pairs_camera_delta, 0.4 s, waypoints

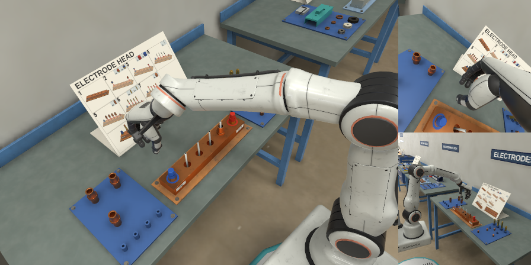R -156 38 930, 7 68 73, -74 -46 49, 32, tips 22 40 177, 34 93 178, 9 93 178, -14 57 94, -30 56 84. Base. Camera 826, -7 -68 -73

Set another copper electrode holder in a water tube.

position x=-122 y=+76 z=-16 rotation rx=-0.2 ry=-0.9 rz=-0.7 grip=+1 thumb thumb_x=+0 thumb_y=+0 thumb_z=+0 index index_x=+0 index_y=+0 index_z=+0 middle middle_x=+0 middle_y=+1 middle_z=+0 ring ring_x=+0 ring_y=+0 ring_z=+0 little little_x=+1 little_y=+0 little_z=+0 | base forward=+0 left=+0 turn_left=+0.0
